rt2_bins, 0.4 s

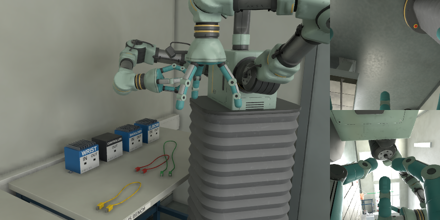R 256 63 495, -90 41 11, 30 43 85, 24, tips 0 -20 147, 17 10 146, -17 10 146. L 299 414 484, 0 0 -100, 0 -100 0, 142, tips 0 82 147, 71 -41 147, -71 -41 147. Base. Camera 537 1131 627, -19 -96 -22, -98 19 1

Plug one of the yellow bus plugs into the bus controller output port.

0 171 153 154 155 189 64 212 128 128 128 128 128 128 128 128 128 128 128 128 128 128 128 0 128 128 128 128 128 128 128 128 128 128 128 128
